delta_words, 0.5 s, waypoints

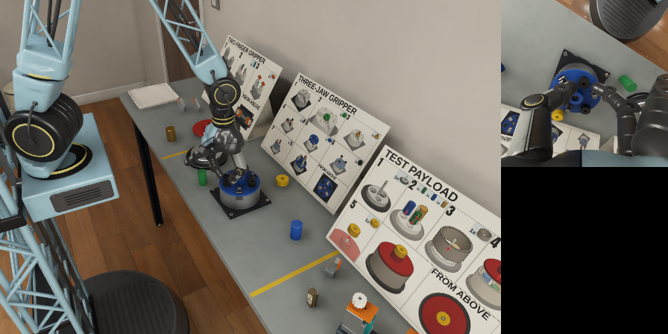R -68 676 845, 0 100 0, -81 0 59, 24, tips 0 -25 176, 30 123 159, 0 23 178, -30 124 157. Camera 784, 0 61 79, 100 0 0

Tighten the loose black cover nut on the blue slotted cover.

R down 5 ccw 40 close 11t500505500i500502498m500493500r500500500
